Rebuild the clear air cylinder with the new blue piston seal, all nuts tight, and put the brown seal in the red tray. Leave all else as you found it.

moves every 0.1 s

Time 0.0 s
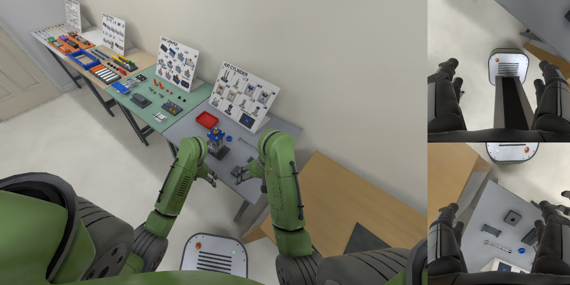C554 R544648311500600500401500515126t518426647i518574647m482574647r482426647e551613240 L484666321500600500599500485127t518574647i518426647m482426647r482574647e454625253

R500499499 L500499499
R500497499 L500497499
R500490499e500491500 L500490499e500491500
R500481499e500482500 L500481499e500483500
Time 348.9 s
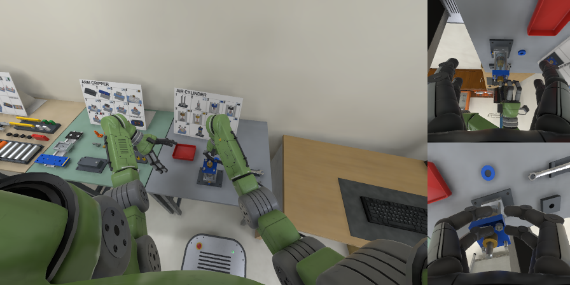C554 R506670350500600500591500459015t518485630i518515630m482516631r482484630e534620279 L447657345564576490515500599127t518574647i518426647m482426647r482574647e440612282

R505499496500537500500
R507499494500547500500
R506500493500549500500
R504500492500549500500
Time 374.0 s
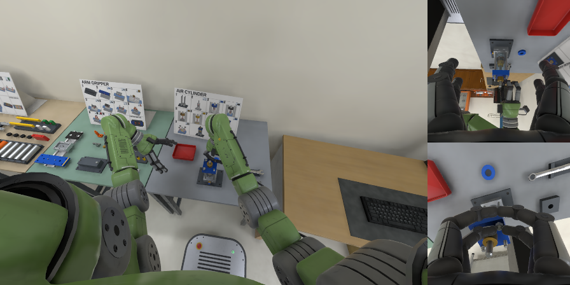C554 R505670350500600500592500460000t518491629i518506628m482512631r482488631e534619279 L447657345564576490515500599127t518574647i518426647m482426647r482574647e440612282

Rt500492502i500511502m500504500r500495500
Rm500505500
Rm500502500r500498500
hold
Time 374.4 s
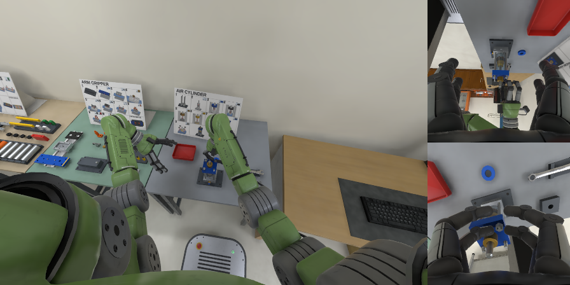C554 R506670350500600500592500460014t518485631i518515630m482516631r482484631e534619279 L447657345564576490515500599127t518574647i518426647m482426647r482574647e440612281

R502499497500510501500
R504500496500529501500
R506500495500543500500
R506500493500548500500
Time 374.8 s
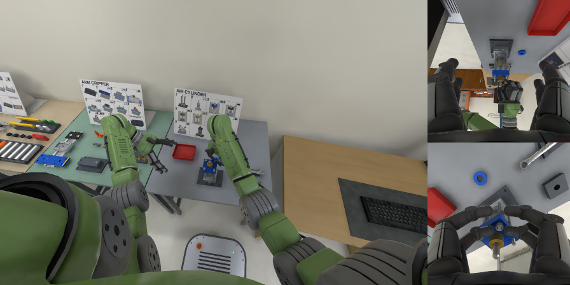C554 R507670349500600500572500431014t518485631i518515630m482516631r482484630e535621278 L447657345564576490515500599127t518574647i518426647m482426647r482574647e440612282

R505500492500549500500
R504500492500548500500
R503499494500538500500
R501499496500520500500
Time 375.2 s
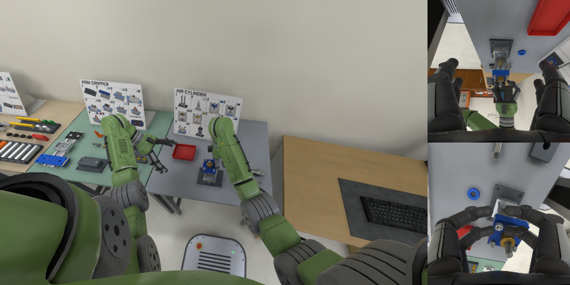C554 R508670346500600501512501401014t518485631i518515630m482516631r482484630e536625276 L447657345564576490515500599127t518574647i518426647m482426647r482574647e440612282

R501499498
hold
hold
Rt500506500i500495500m500495500r500505500
hold
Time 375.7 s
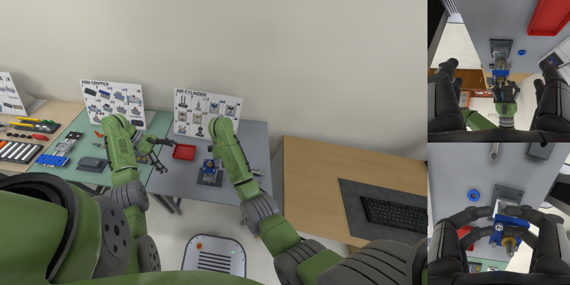C554 R508670346500600500511501401013t518486631i518515631m482515631r482485630e536625275 L447657345564576490515500599127t518574647i518426647m482426647r482574647e440612282

Rt500505500i500495500m500495500r500505500
Rt500504500i500495500m500495500r500505500
Rt500503500i500495500m500500499r500501500
Rt500503500i500495500m500500499r500500499
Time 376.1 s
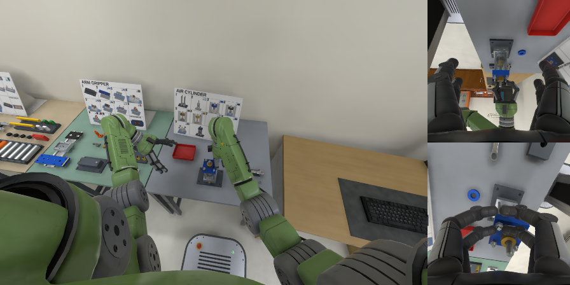C554 R508670346500600501511501401000t518492631i518508631m482512632r482488631e536625276 L447657345564576490515500599127t518574647i518426647m482426647r482574647e440612282

Ri500498500m500498499r500502499
R501500498t500504496i500493495m500490495r500510495
Rt500511491i500483486m500480487r500520487
Rt500517485i500474477m500471477r500529477
Rt500517485i500474476m500469473r500532473
Rt500517486i500474477
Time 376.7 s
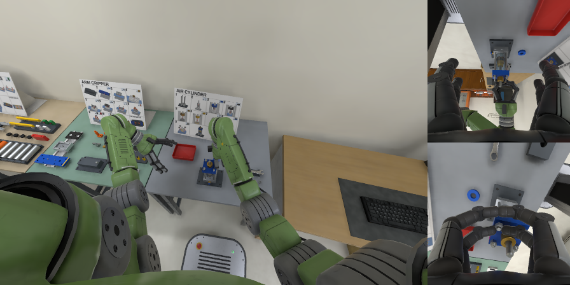C554 R508670346500600501511501401000t518495628i518505628m482512631r482488631e536625275 L447657345564576490515500599127t518574647i518426647m482426647r482574647e440612281

R500500500500490500500m500469474
R500499503500471500500
R498499505500457500500
R497499505500452500500
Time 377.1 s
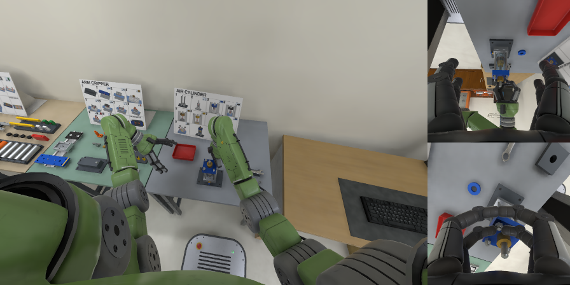C554 R508670347500600500536500407000t518495628i518505628m482512631r482488631e536623277 L447657345564576490515500599127t518574647i518426647m482426647r482574647e440612282

R496499505500451500500
R495499504501450500500
R496499503501461500500
R498499501501480500500m500468473
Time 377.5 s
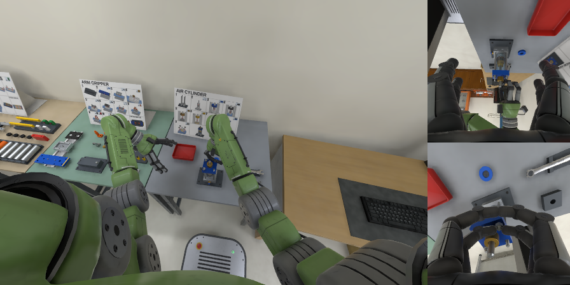C554 R506670349500600500590500456000t518495628i518505628m482512631r482488631e534620279 L447657345564576490515500599127t518574647i518426647m482426647r482574647e440612282

hold
hold
Rt500516487i500474478m500469474
Rt500511491i500481485m500475481r500525481
Rt500499498i500497496m500490493r500510493
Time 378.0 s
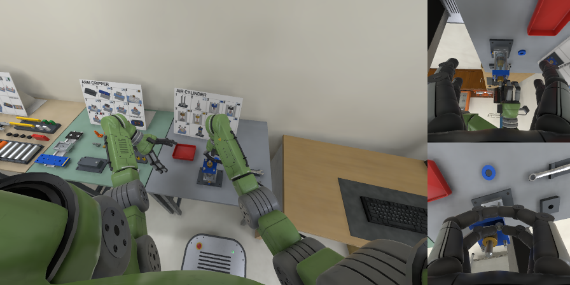C554 R505670350500600501592500461000t518495628i518505628m482512631r482489631e534620279 L447657345564576490515500599127t518574647i518426647m482426647r482574647e440612282

Rt500491502i500509502m500502499r500497499
Rt500490502i500511502m500504499r500495499
Ri500510503m500504500
hold
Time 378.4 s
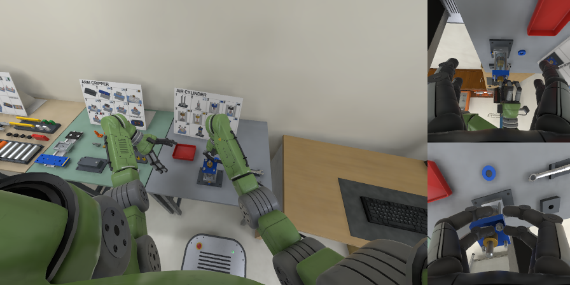C554 R505670350500600501592500460013t518485630i518514630m482515630r482485630e534620279 L447657345564576490515500599127t518574647i518426647m482426647r482574647e440612281

hold
R501500498500504500500
R504500496500520500500r500501500
R506499495500537500500
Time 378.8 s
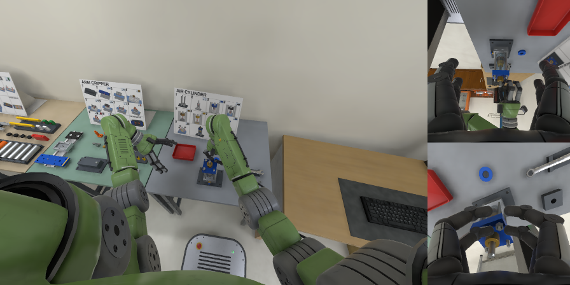C554 R506670349500600501583500444015t518484630i518515631m482516631r482484630e535620278 L447657345564576490515500599127t518574647i518426647m482426647r482574647e440612281

R507499494500546500500
R505499493500548500500
R504500492500549501500
R503500492500546500500
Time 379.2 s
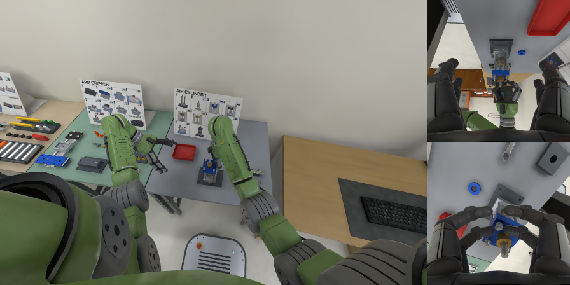C554 R508670347500600501536501407015t518484630i518516631m482516631r482485630e536624276 L447657345564576490515500599127t518574647i518426647m482426647r482574647e440612282

R502499495499529500500
R501499497499511500500
hold
R501500499
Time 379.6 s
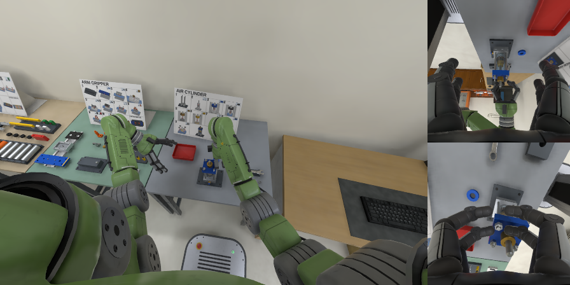C554 R508670346500600500511500401015t518484630i518516631m482516631r482485630e536624276 L447657345564576490515500599127t518574647i518426647m482426647r482574647e440612282

Rt500503500i500497500m500497500r500502500
Rt500505500i500495500m500495500r500504500
R501499499i500495500m500495500r500504500
Rt500504500i500495500m500495500r500505500
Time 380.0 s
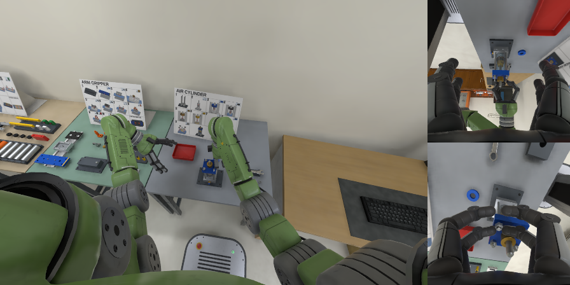C554 R508670346500600500511500401006t518489630i518511631m482512631r482488630e536624276 L447657345564576490515500599127t518574647i518426647m482426647r482574647e440612282

Rt500503500i500495500m500495500r500505500
Rt500503501i500495500m500499500r500499500
Rt500503500i500495500m500500499r500500499
Rt500504500
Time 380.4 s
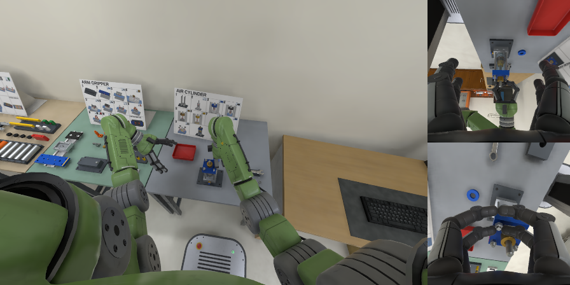C554 R508670346500600500511500401000t518492631i518506631m482512631r482488631e536624276 L447657345564576490515500599127t518574647i518426647m482426647r482574647e440612282

Rt500500499i500499499m500498499r500502499
Rt500504496i500492494m500490495r500510495
Rt500511491i500481486m500479487r500520488
Rt500518485i500473476m500470476r500529477
R501499499501497500500t500519485i500473475m500469473r500531474
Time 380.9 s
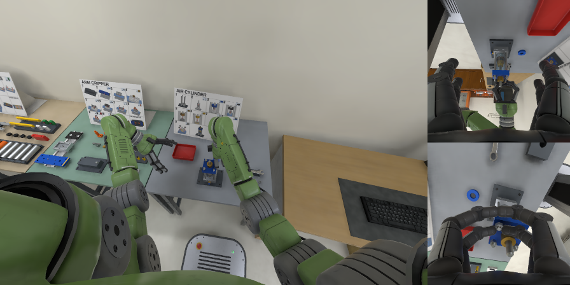C554 R508670346500600500512500401000t518494629i518504629m482512631r482488631e536624276 L447657345564576490515500599127t518574647i518426647m482426647r482574647e440612282

R500500502501481500500t500518486i500474476
R500500505500463500500
R498500505500453500500m500468473
R497499505500451500500
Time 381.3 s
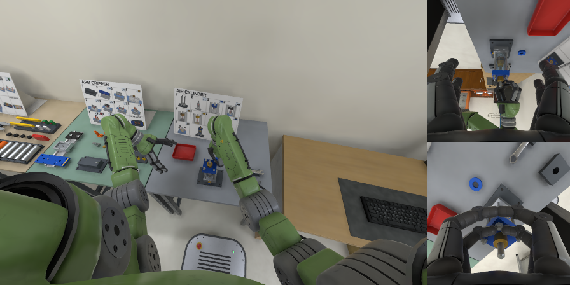C554 R507670348500600500552500415000t518494629i518504629m482512631r482488631e535622277 L447657345564576490515500599127t518574647i518426647m482426647r482574647e440612282

R496499504501451500500
R495499503501455500500
R497499502501471500500
hold
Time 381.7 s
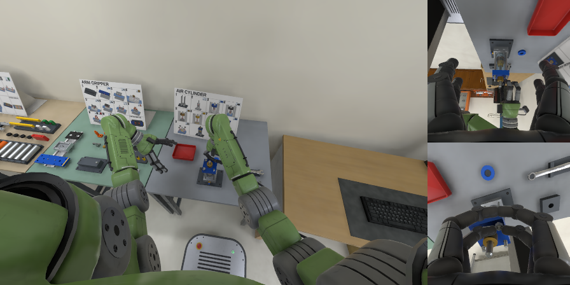C554 R505670350500600500592500460000t518494629i518504629m482512631r482488631e534620279 L447657345564576490515500599127t518574647i518426647m482426647r482574647e440612282

hold
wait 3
R501498499
R501497499
hold
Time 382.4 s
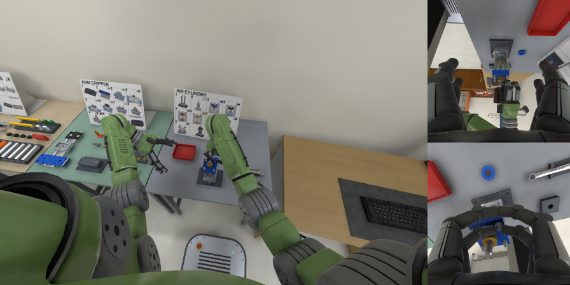C554 R506670349500600501592500460000t518494629i518504629m482512631r482488631e534620278 L447657345564576490515500599127t518574647i518426647m482426647r482574647e440612282

R501497500500500500500
hold
hold
R501497500
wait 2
R501498500
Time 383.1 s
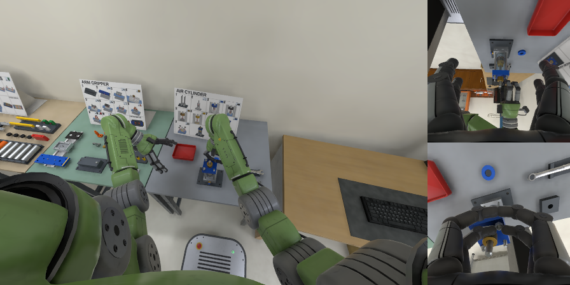C554 R506669349500600500592500460000t518494629i518504629m482512632r482488631e534619279 L447657345564576490515500599127t518574647i518426647m482426647r482574647e440612282

R501500500
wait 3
Rt500515488i500476479m500471475r500528476
Rt500506495i500489491m500482487r500517488
Rt500495501i500505500m500497497r500502497
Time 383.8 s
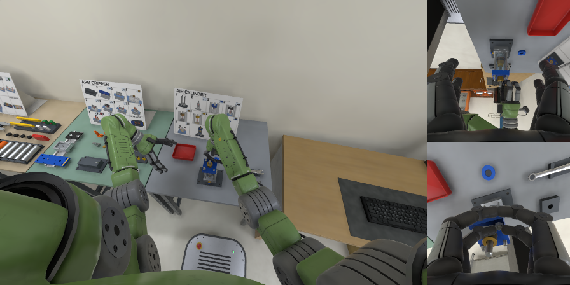C554 R505670350500600501592500460000t518494629i518504629m482512632r482488631e534619279 L447657346564576490515500599127t518574647i518426647m482426647r482574647e440612282

Rt500490502i500512502m500504499r500496499
Rr500495499
Rt500495501m500505499
Rm500502500
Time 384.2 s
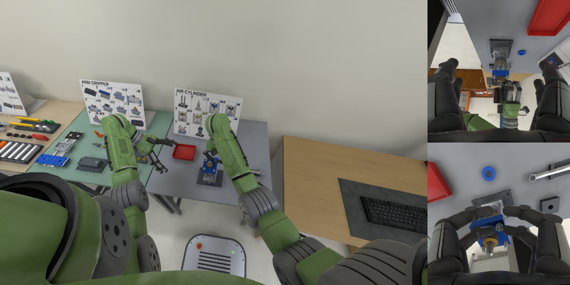C554 R506670350500600501592500460014t518485630i518514630m482515630r482485630e534619279 L447658345564576490515500599127t518574647i518426647m482426647r482574647e440612281

Rr500500501
R502499497500511500500
R505499495500529501500r500501500
R506500494500543501500
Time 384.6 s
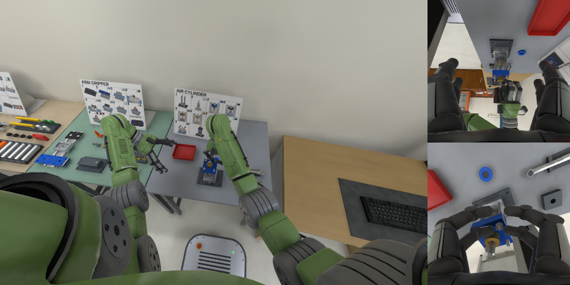C554 R506670349500600500587500450015t518485630i518515631m482516630r482484631e535620278 L447657345564576490515500599127t518574647i518426647m482426647r482574647e440612282

R506500494500548500500
R505500493499549500500
R504499492500548500500
R503499493500538500500
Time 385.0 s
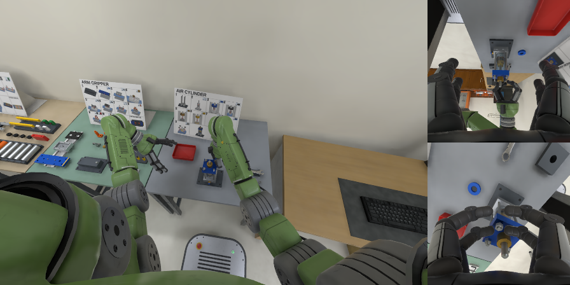C554 R508670347500600500528501404015t518485630i518516631m482516630r482485631e536624276 L447657345564576490515500599127t518574647i518426647m482426647r482574647e440612281

R501499496500520500500
R501500498
hold
hold
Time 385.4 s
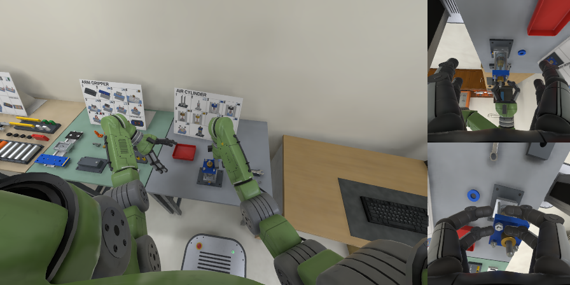C554 R508670346500600500511500401015t518485630i518516631m482516630r482485631e536625276 L447657345564576490515500599127t518574647i518426647m482426647r482574647e440612282

Rt500505500i500495500m500495500r500505500
hold
Ri500495500m500495500r500505500
Rt500503500i500495500m500495500r500505500
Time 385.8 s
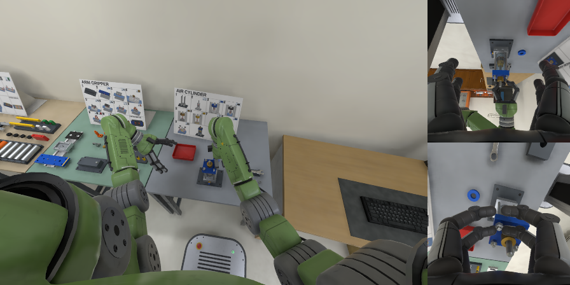C554 R508670346500600500511500401005t518489630i518511631m482512631r482488631e536625276 L447657345564576490515500599127t518574647i518426647m482426647r482574647e440612282

Rt500503500i500495500m500499500r500501500
Rt500503500i500495499m500500499r500500499
Rt500504500i500495500m500500499r500500499
R501500499t500504500i500497500
Rt500501499i500497498m500496498r500504498
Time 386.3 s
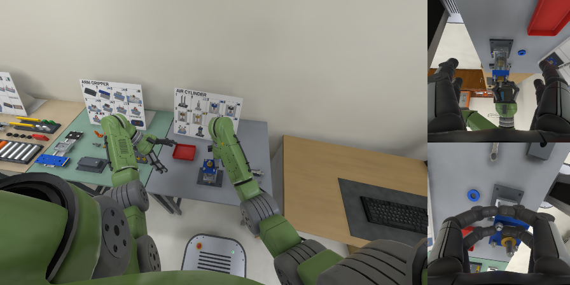C554 R508670346500600500511500401000t518493630i518505630m482512631r482488631e536625276 L447657345564576490515500599127t518574647i518426647m482426647r482574647e440612282

Rt500507494i500487490m500486492r500514492
Rt500514488i500477481m500476483r500524483
Rt500518484i500472474m500469474r500531474
R501499500500489500500
R500499503500471500500i500473476
R498499505500457500500t500517486
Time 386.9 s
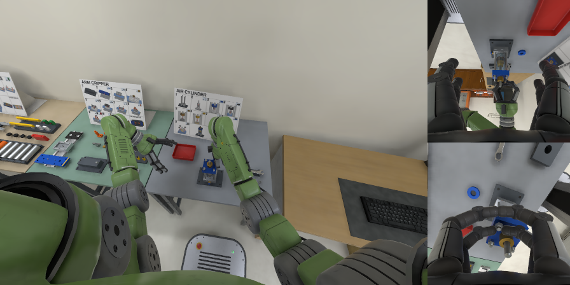C554 R508670346500600500521500402000t518494629i518504629m482512631r482488631e536624276 L447657345564576490515500599127t518574647i518426647m482426647r482574647e440612282

R497499506500452500500
R496499505500451500500
R495499504501451500500
R496499502501462500500
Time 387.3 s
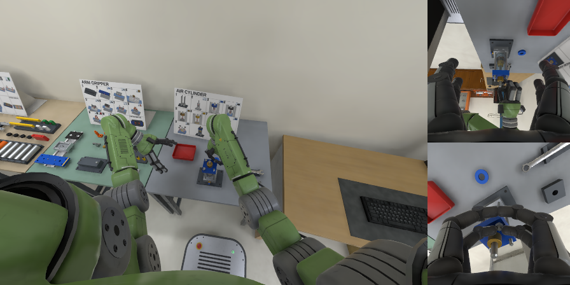C554 R506670349500600500583500445000t518494629i518504629m482512631r482489631e535620279 L447657345564576490515500599127t518574647i518426647m482426647r482574647e440612282

R499499501500481500500
R500499500500495501500
R501499499
hold
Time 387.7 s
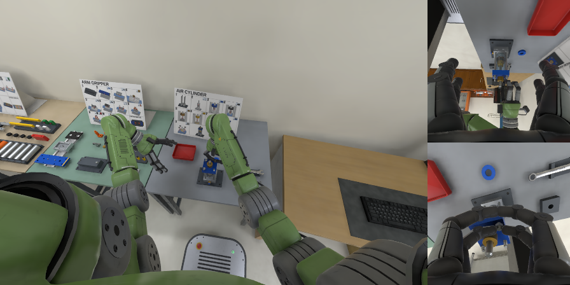C554 R505670350500600500592500460000t518494629i518504629m482512631r482488631e534619279 L447657345564576490515500599127t518574647i518426647m482426647r482574647e440612282

hold
Rt500515488i500476479m500471477r500528477
Rt500506495i500488491m500482488r500517488
Rt500494500i500505499m500497497r500502497
Rt500490502i500511502m500504500r500496500
Ri500511502r500495500
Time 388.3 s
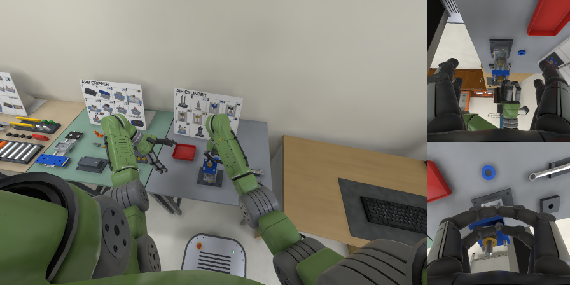C554 R506670350500600500592500460000t518491629i518505628m482512631r482488631e534619279 L447657345564576490515500599127t518574647i518426647m482426647r482574647e440612282

Rm500505500
Rm500502500r500498500
hold
R503500498500510500500
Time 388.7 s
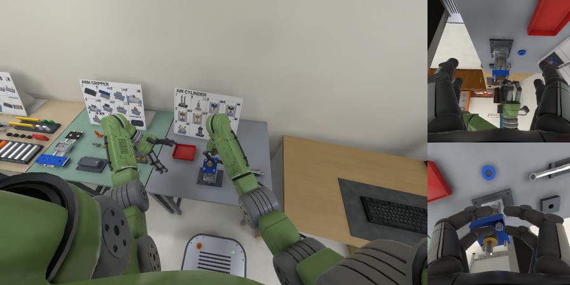C554 R506670350500600500592500460015t518484631i518515630m482516630r482484631e535619279 L447657345564576490515500599127t518574647i518426647m482426647r482574647e440612281

R505499496500529500500
R506499495500543500500
R506499494500548500500
R505500493500548500500
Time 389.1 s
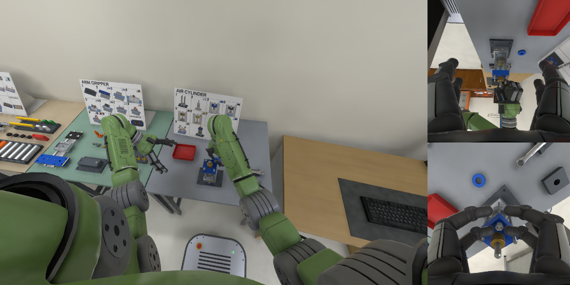C554 R507670348500600500559500419015t518484631i518515630m482516630r482484630e535622277 L447657345564576490515500599127t518574647i518426647m482426647r482574647e440612281

R504500492500548500500
R503500493500538500500
R501499496500520500500
hold
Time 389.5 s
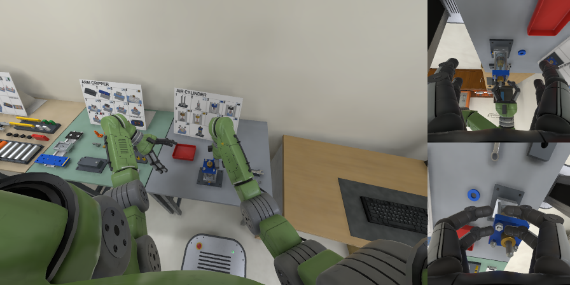C554 R508670346500600501511501401015t518484631i518515630m482516630r482484630e536625276 L447657345564576490515500599127t518574647i518426647m482426647r482574647e440612282

hold
hold
Rt500506500i500495500m500495500r500505500
hold
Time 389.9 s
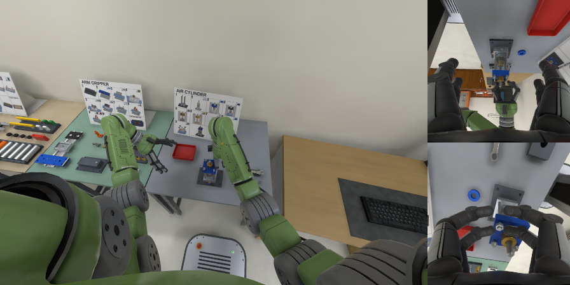C554 R508670346500600500511500401010t518487631i518513631m482514631r482486631e536624276 L447657345564576490515500599127t518574647i518426647m482426647r482574647e440612282

R501500498t500506500i500495500m500495500r500505500
Rt500504500i500495500m500495500r500505500
Rt500503500i500495500m500501500r500502500
Rt500503500i500495500m500501500r500500499
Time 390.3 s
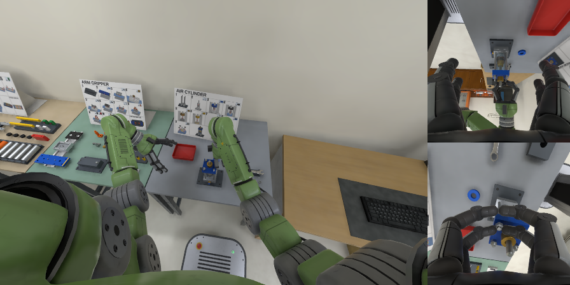C554 R508670346500600501511501401000t518492631i518508631m482512631r482489631e536624276 L447657345564576490515500599127t518574647i518426647m482426647r482574647e440612282

Rt500504500i500496500r500500499
Rt500504496i500493495m500490495r500509495
hold
Rt500501497i500496496m500493497r500507497
Ri500496497m500492496r500508496
Rt500503499i500495498m500491496r500509496
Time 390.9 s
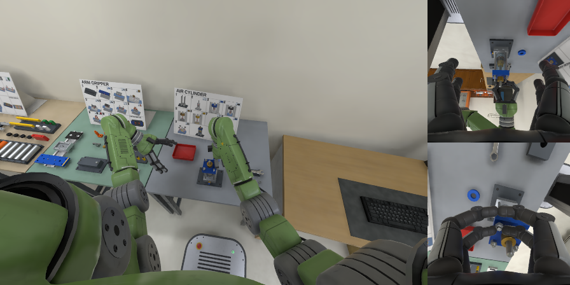C554 R508670346500600500511500401000t518493629i518505629m482512631r482488631e536625276 L447657345564576490515500599127t518574647i518426647m482426647r482574647e440612282

R501499500500490500500t500503498i500495497m500490495r500510495
R500499503500471500500t500504498i500494497
R498499505500457500500t500504497i500493496m500489494r500512494
R497499505500452500500t500505497i500492495m500488493r500512493
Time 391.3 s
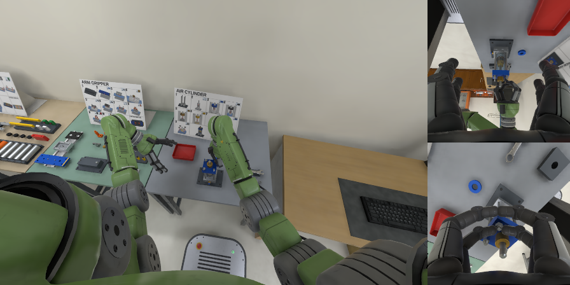C554 R507670348500600500552500415000t518493629i518505629m482512631r482488631e536623277 L447657345564576490515500599127t518574647i518426647m482426647r482574647e440612282

R496499505500451500500i500492495m500487493r500513493
R495499504501451500500t500506496i500491494m500487492r500514492
R496499502501462500500i500490494m500486491r500515491
R498499500501481500500t500506496m500485491
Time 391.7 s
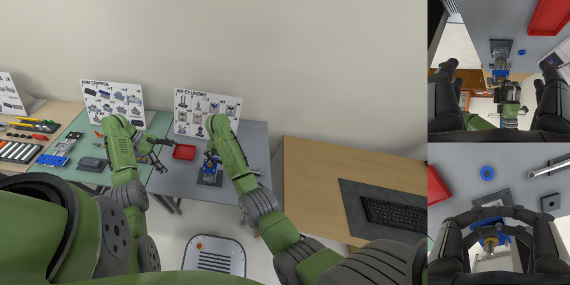C554 R506670349500600500590500456000t518494629i518505629m482512631r482489631e534619279 L447657345564576490515500599127t518574647i518426647m482426647r482574647e440612281

Rt500507496i500489493m500484490r500516490
Rt500507495r500517489
R501500499500500500500t500508495i500488492m500483489
Ri500487491m500482488r500518488
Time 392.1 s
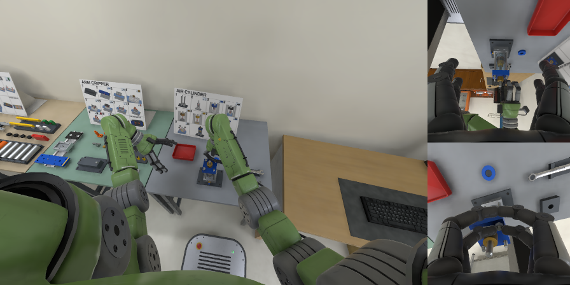C554 R505670350500600501592500460000t518494629i518505629m482512631r482489631e534619279 L447657345564576490515500599127t518574647i518426647m482426647r482574647e440612282

Rt500509494i500486491m500481488r500519488
Ri500486490m500480487r500520487
R501499499i500485490
Rt500510493i500484489m500479486r500521486
R501498499i500484488m500478485r500522485
R501497498t500511493i500483488
Rt500511492i500483487m500477484r500523484
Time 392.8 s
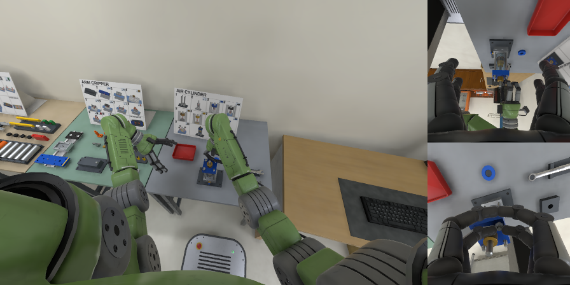C554 R505669349500600500592500460000t518494629i518504629m482512631r482489631e534619279 L447657345564576490515500599127t518574647i518426647m482426647r482574647e440612282

R501498499i500482486m500476483r500524483
Rt500512491
R501498499i500481485m500475482r500525482
Rt500513490i500480484m500474481r500526481
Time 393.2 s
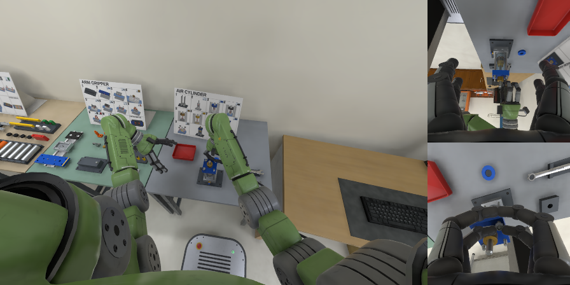C554 R506669349500600500592500460000t518494629i518504629m482512631r482489631e534619279 L447657345564576490515500599127t518574647i518426647m482426647r482574647e440612281

Rr500526480
Rt500514490i500479483m500473480r500527480
Ri500478483m500473479r500527479
Rt500514489i500478482m500472478r500528478
R501499499t500515488i500477481r500528477
R501498499m500471477r500529477
R501497499i500476480m500470476r500529476
R501496499t500516487i500476479m500470475r500530475
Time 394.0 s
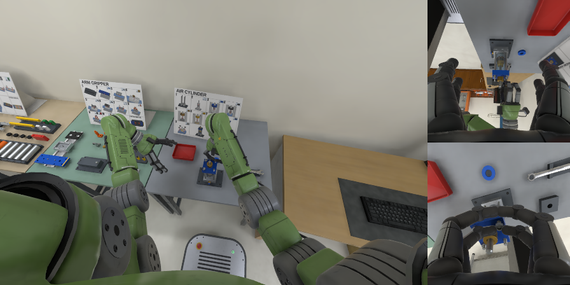C554 R506668350500600501592500460000t518495629i518504629m482512631r482489631e534619279 L447657345564576490515500599127t518574647i518426647m482426647r482574647e440612282

R501495499i500475479m500469475
R501495499t500517487i500475478m500469474r500531474
R501495498t500517486i500474477m500469473r500531473
R501494498
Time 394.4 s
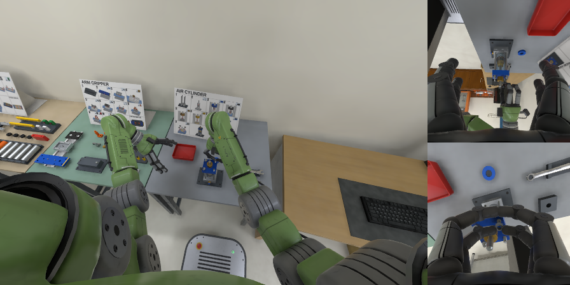C554 R506667349500600500592500460000t518495629i518505629m482512631r482489631e534618279 L447657345564576490515500599127t518574647i518426647m482426647r482574647e440612282

R502493499
R503492499500502501500
R506492498500506501500
R511494497500511500500
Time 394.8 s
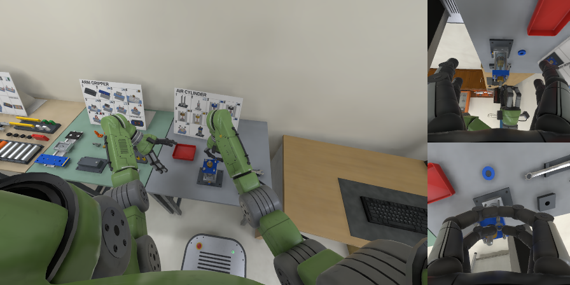C554 R507664349499600501590501457000t518495628i518505629m482512631r482489631e535617279 L447657345564576490515500599127t518574647i518426647m482426647r482574647e440612281

R515497495500515500500
R518500494500518500500
R520501494500520500500
R520502494499520500500
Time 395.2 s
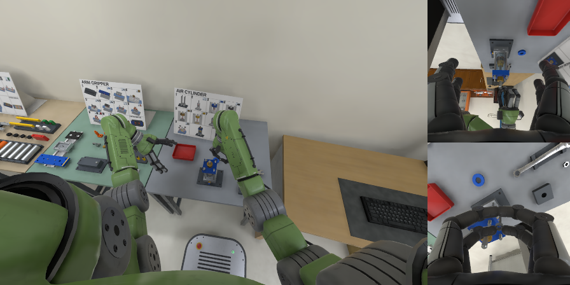C554 R513663348500600501577501436000t518495628i518505629m482512631r482489631e538619276 L447657345564576490515500599127t518574647i518426647m482426647r482574647e440612282

R521503494499520500500
R520502495500520500500
R520502495500520499500
R519502495500520500500
